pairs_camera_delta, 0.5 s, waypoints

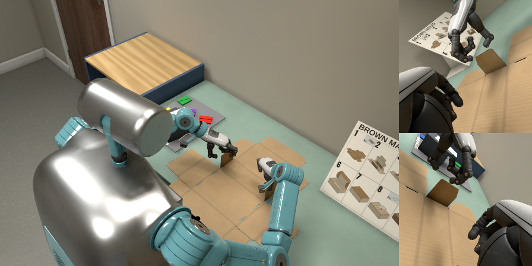R 231 167 1392, -3 59 81, -25 -79 57, 28, tips 16 17 106, 16 77 108, 6 44 74. L 95 96 1472, 27 75 60, -94 7 33, 28, tips 16 -17 106, 16 -76 108, 6 -44 75. Base. Camera 1146, 0 -74 -67

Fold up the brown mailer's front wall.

R: position x=-88 y=+14 z=-2 rotation rx=-12.0 ry=-14.7 rz=-20.1 grip=+1 thumb thumb_x=+0 thumb_y=-1 thumb_z=+0 index index_x=+0 index_y=+0 index_z=+0 middle middle_x=+0 middle_y=+0 middle_z=-1 | L: position x=-113 y=+93 z=-92 rotation rx=-0.3 ry=+0.9 rz=-1.1 grip=+1 thumb thumb_x=+0 thumb_y=+0 thumb_z=+0 index index_x=+0 index_y=+0 index_z=+0 middle middle_x=+0 middle_y=+0 middle_z=+0
